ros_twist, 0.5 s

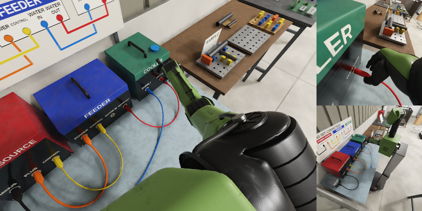R 603 -424 90, 28 24 -93, 19 -96 -19, 28, tips 15 25 124, 23 68 125, 6 68 126, -10 40 66. Base. Head -33 58. Camera 108 -38 800, 44 -29 -85, -55 -84 0

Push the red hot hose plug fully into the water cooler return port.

twist: {linear: {x: 0.027, y: 0.010, z: -0.031}, angular: {x: 0.04, y: -0.04, z: 0.00}}
gripper: {position: 0.029}
thumb: {thumb_x: 0.000, thumb_y: 0.000, thumb_z: 0.000}
index: {index_x: 0.000, index_y: 0.000, index_z: 0.000}
middle: {middle_x: 0.000, middle_y: 0.000, middle_z: 0.000}
ring: {ring_x: 0.000, ring_y: 0.000, ring_z: 0.000}
cmd_vel: {linear: {x: 0.000, y: 0.000}, angular: {z: 0.000}}
head: {pan: 0.00, tilt: 0.00}
